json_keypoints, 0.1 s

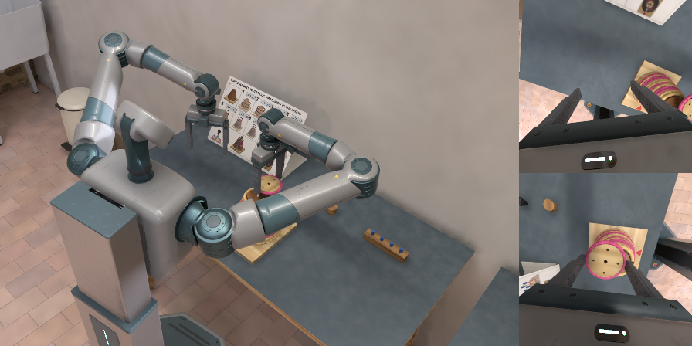R 480 -153 225, 1 -1 -100, -98 19 -1, 97. L 484 114 249, 0 0 -100, 36 -93 0, 120. Base. Camera -625 -791 1410, 64 39 -67, 55 -83 4
{"right": {"points": [478.2, -151.9, 345.5, 536.8, -163.8, 226.2, 422.2, -141.5, 224.8]}, "left": {"points": [484.7, 114.4, 368.6, 509.6, 49.4, 248.5, 459.0, 179.4, 248.7]}, "base": [0.0, 0.0, 0.000]}

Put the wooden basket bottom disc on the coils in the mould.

{"right": {"points": [451.1, -133.0, 337.0, 503.8, -141.0, 217.0, 398.3, -124.6, 217.1]}, "left": {"points": [484.6, 114.3, 368.4, 509.6, 49.3, 248.4, 459.1, 179.3, 248.5]}}
